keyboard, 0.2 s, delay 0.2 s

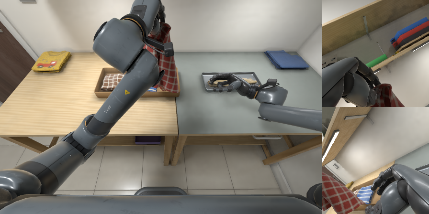R 238 431 429, -98 20 -9, -9 1 100, 34, tips 17 22 124, 26 72 125, 6 72 125, -13 40 67. L -5 191 441, 26 67 70, -7 73 -68, 0, tips 17 -43 121, 25 -60 125, 6 -59 125, -14 -42 57. Base. Head 0 54. Camera 602, 0 81 58, 100 0 0

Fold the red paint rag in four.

R> a4 f2 L> a1 r3 k1 q5 l1
